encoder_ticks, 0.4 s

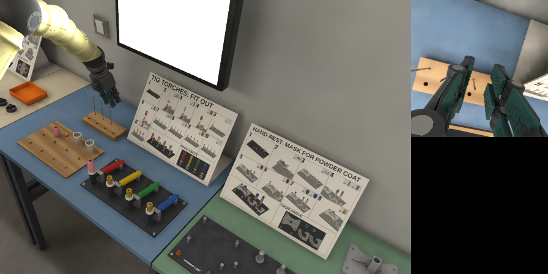R joints 136 -1 20 92 -34 -34 40, 859 -42 141, 29 -3 -96, 0 -100 4, 26. Torso joints 621. Base. Camera 21 -1010 1026, 66 39 -64, 57 -81 10
3592,2032,2271,3094,1657,1663,2507,26,621,0,0,2048

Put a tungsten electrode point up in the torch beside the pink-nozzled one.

3580,2024,2263,3097,1656,1682,2512,20,621,0,0,2048
